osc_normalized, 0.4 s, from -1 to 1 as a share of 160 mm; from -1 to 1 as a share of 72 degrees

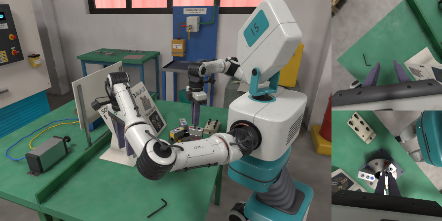R 350 44 155, 0 0 -100, -86 51 0, 11. L 380 440 198, 0 0 -100, 99 -16 0, 50. Base. Camera -234 885 697, 61 -67 -42, -74 -67 -2

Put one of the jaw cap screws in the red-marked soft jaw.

[-0.001, -0.001, -0.059, 0.000, 0.000, 0.000, 1.00, 0.000, 0.000, 0.000, 0.000, 0.000, 0.000, 0.22, 0.000, 0.000, 0.000]
